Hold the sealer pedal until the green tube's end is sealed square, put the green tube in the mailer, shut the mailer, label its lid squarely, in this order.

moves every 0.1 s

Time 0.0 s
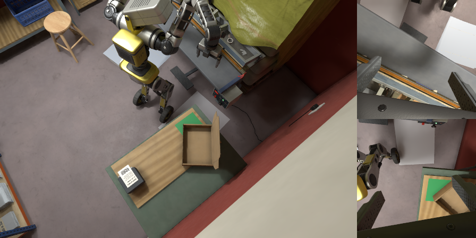C571 R539748422500600500582500443110e520705491 L495772538500600500418500557110e433726574

hold
L498498502501498500500
L494495506502496500500
L488491510503493499500
L482489513504490499500
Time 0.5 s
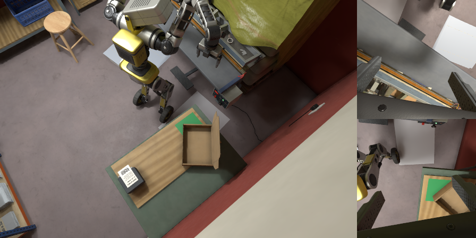C571 R539748422500600500582500443110e520705491 L491769541501600503414499550110e430725575

L478486516505487500500
L475483518506486500500
L474482519506485499500
L473481520506484499500
L473481520507484500500e472485499
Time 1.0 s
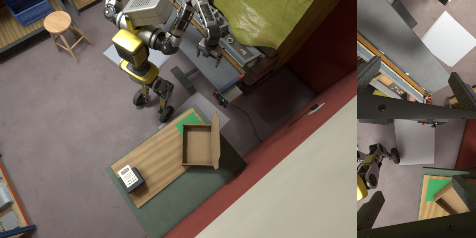C571 R539748422500600500582500443110e521705491 L477760551500599514403496525110e417719577

L472482519507485500500e469479493
L472482518507485500500e468479490
L472482518506485500500e468480487
L472482517506485500500e470483488
L472483517507484499500
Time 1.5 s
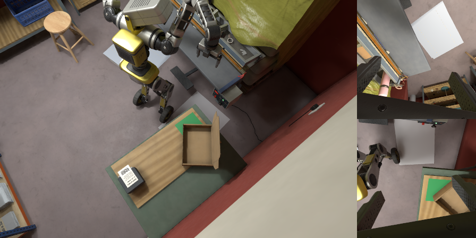C571 R539748422500600500582500443110e520705491 L462750561495597525400496496110e400709572

L472483518507484499500e473490490
L472483520506485500500e472489486
L474484518506486500500
L477486516506488500500
L482489513504491500500
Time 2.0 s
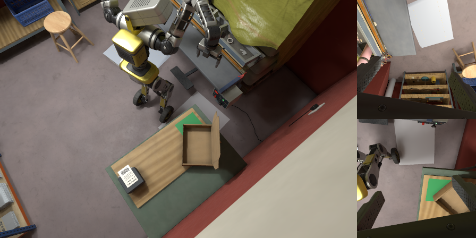C571 R539748422500600500582500443110e520705491 L449742570488593534404499470110e387705568

L488492509503493500500
L494495505502496500500
L498498502
hold
L500500500500500500500
hold
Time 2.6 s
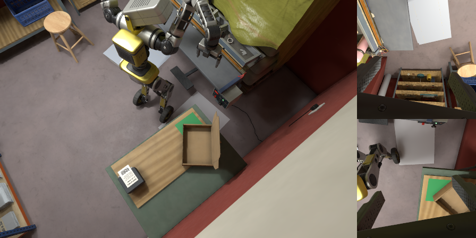C571 R539748422500600500582500443110e520705491 L446740572487593535406500466110e385705568

B500500497
B500500488
B500500475
R500500499 L501500500 B500500463
B500500452
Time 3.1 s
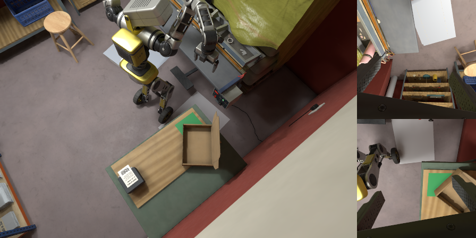C571 R534748413500600500577500436110e521705485 L454740571490593536404500474110e391705571

B500500443
B500500435
R500500499 L501500499 B500500429
B500500425
B500500422
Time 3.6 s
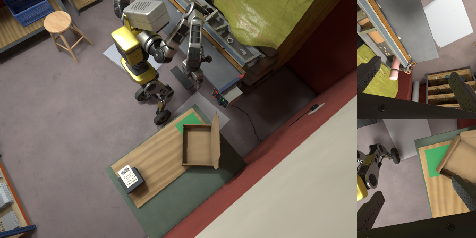C571 R514748389500600500558500419110e520705463 L477740562499593537400500499110e415705578

R499500500 B500500422
B500500424
B500500428
B500500433
B500500441
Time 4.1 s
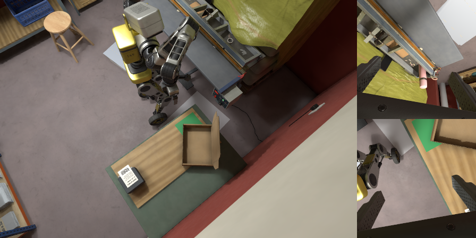C571 R486748371500600500534500406110e512705440 L498740547509593536403500526110e442705579

B500500450
R501500500 B500500461
L499500501 B500500472
R501500501 B500500485
R501500501
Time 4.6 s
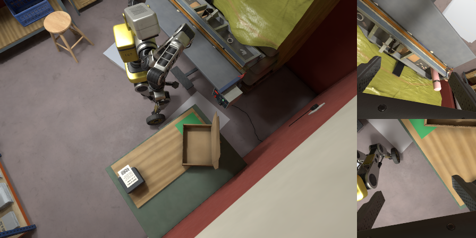C571 R475748366500600500524500403110e506705430 L505740540513593535407500536110e455705577

L500500501 B500500499
B500500497
B500500495
B500500493
B500500492
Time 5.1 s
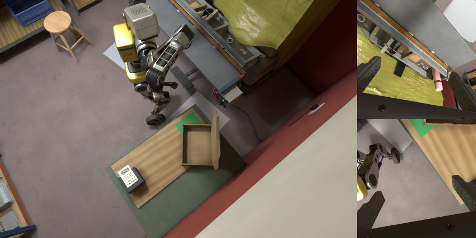C571 R473748366500600500522500403110e506705429 L506740539514593535407500538110e457705577

B500500490
B500500489
B500500487
B500500486
B500500485
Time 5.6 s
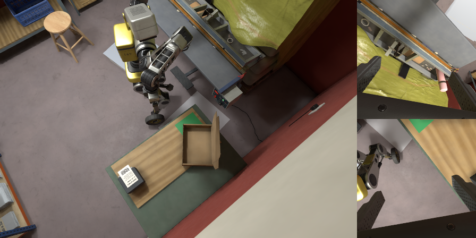C571 R468748364500600500518500402110e503705426 L508740536516593534409500542110e461705576

B500500485
B500500484
B500500483
B500500483
B500500482
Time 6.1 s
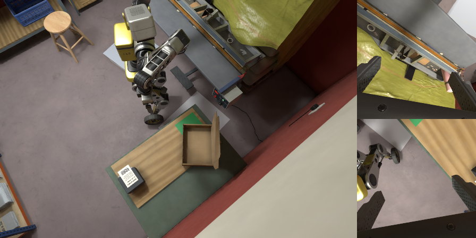C571 R460748362500600500512500401110e500705422 L512740531518593533412500548110e467705574

B500500482
B500500482
B500500483
B500500483
B500500484
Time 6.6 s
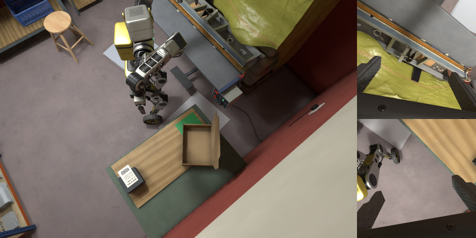C571 R453748360500600500505500400110e496705417 L515740526520593532415500553110e473705572

B500500484
B500500485
B500500486
B500500487
B500500489
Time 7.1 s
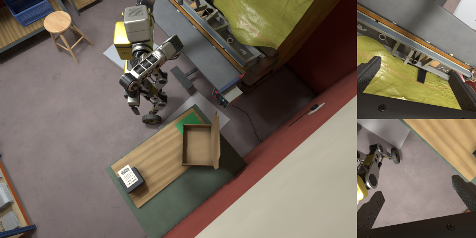C571 R446748359500600500500500400110e493705414 L517740521521593531418500558110e478705569

B500500490
B500500492
B500500493
B500500495
B500500496
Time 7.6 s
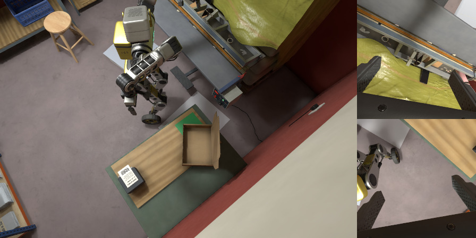C571 R443748359500600500497500400110e491705412 L518740519522593530420500560110e481705568

hold
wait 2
B500500499
B500500498
B500500497
B500500497
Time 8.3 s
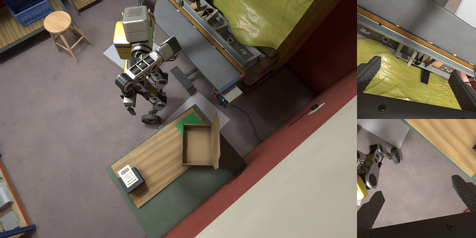C571 R442748359500600500496500400110e490705412 L519740518522593530420500560110e481705568

B500500496
B500500496
B500500495
B500500495
B500500494
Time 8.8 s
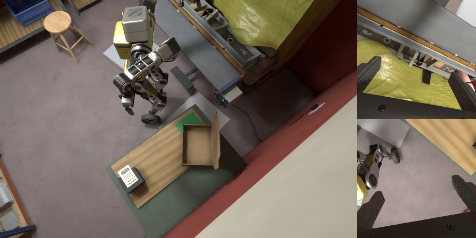C571 R440748359500600500495500400110e489705411 L519740517523593530421500562110e483705567

B500500494
B500500493
B500500493
B500500493
B500500492
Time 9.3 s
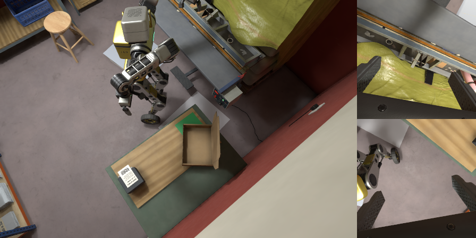C571 R438748359500600500492500400110e487705409 L520740515524593529423500563110e485705566

B500500492
B500500492
B500500492
B500500491
B500500491
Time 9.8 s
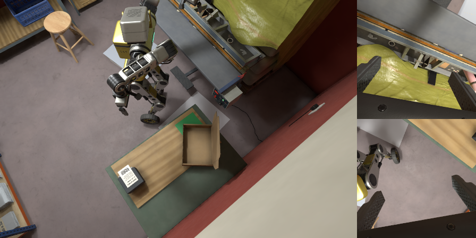C571 R434748359500600500489500401110e485705408 L521740512525593528425500566110e488705564

B500500491
B500500491
B500500491
B500500491
B500500491
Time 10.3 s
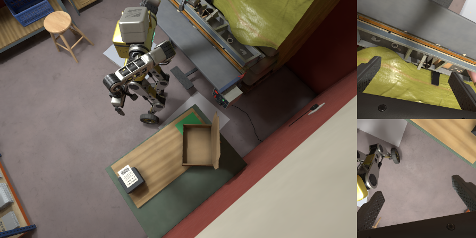C571 R430748359500600500486500401110e483705406 L522740509525593527427500568110e491705562

B500500491
B500500491
B500500491
B500500492
B500500492
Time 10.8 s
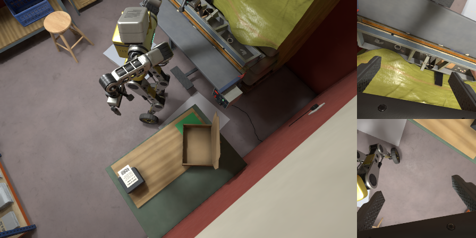C571 R426748359500600500482500402110e480705404 L523740506526593526429500571110e493705560

B500500492
B500500492
B500500493
B500500494
B500500494
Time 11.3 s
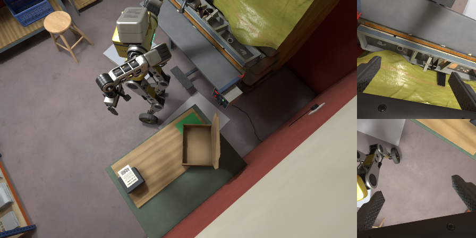C571 R422748359500600500480500402110e478705403 L524740503527593526431500573110e495705558

B500500494
B500500495
B500500495
B500500496
B500500496
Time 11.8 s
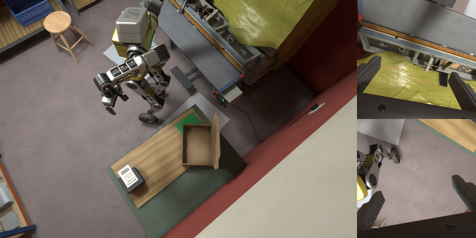C571 R420748359500600500478500402110e477705402 L524740502528593525433500574110e497705557

hold
B500500498
B500500498
hold
hold
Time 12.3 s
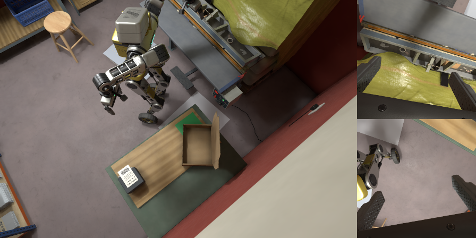C571 R419748359500600500477500403110e476705402 L525740501528593525433500575110e498705557

B500500496
B500500487
B500500475
B500500463
R499500500 B500500452
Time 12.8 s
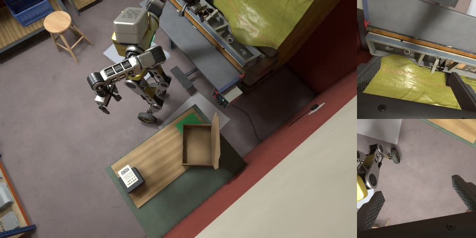C571 R411748361500600500471500404110e471705399 L526740495529593523439500579110e503705552

L500500499 B500500443
B500500435
R499500500 B500500429
B500500424
B500500422
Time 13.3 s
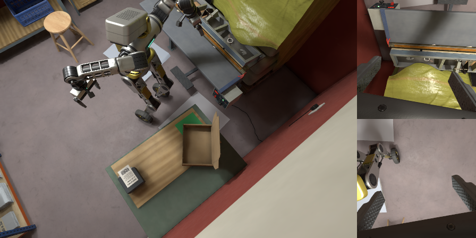C571 R386748368500600500451500413110e450705392 L527740474534593516457500590110e518705533

B500500422
B500500425
B500500429
B500500435
B500500443
